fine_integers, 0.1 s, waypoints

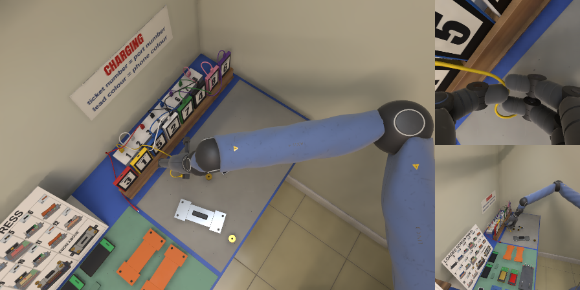R 514 -935 880, 35 -32 -88, -91 10 -40, 0, tips 0 -10 159, 15 6 162, -15 4 161. Base. Camera 427 -610 1880, -8 -35 -94, -98 19 1
51395,-93543,88029,-19269,22862,-7438,0,0,-1041,15946,1517,600,16150,-1517,417,16053,0,0,0

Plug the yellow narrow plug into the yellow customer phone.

51259,-92733,86649,-17598,24471,-6384,0,0,-368,15614,1517,-35,15794,-1517,-11,15828,1,3,-4
